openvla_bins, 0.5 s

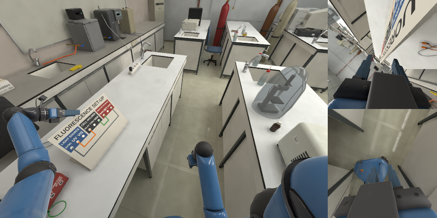R 175 327 729, -2 65 76, 98 -14 14, 31. L -522 24 729, 57 -1 82, -81 16 56, 57. Base. Head -11 43. Camera 801, 0 -73 -69

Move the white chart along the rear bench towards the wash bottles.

128 128 128 128 128 128 83 124 129 136 128 129 129 127 128 128 128 128 128
